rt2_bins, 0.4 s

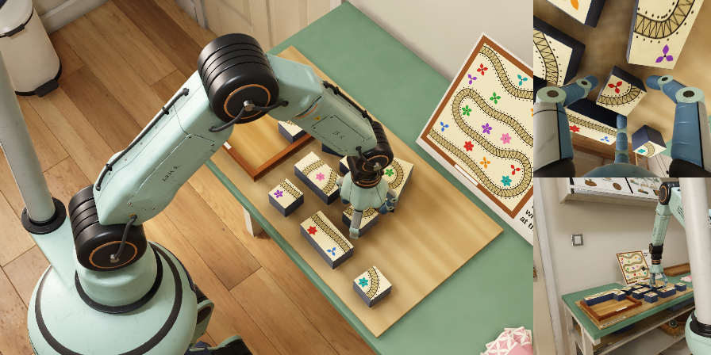R 427 -169 49, 0 0 -100, 3 -100 0, 78, tips 0 -47 147, 40 24 147, -41 23 147. Base. Camera -105 -651 1345, 28 45 -85, 78 -62 -7

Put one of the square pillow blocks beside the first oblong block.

0 128 128 127 128 128 128 148 128 138 128 119 123 128 137 123 129 128 128 128
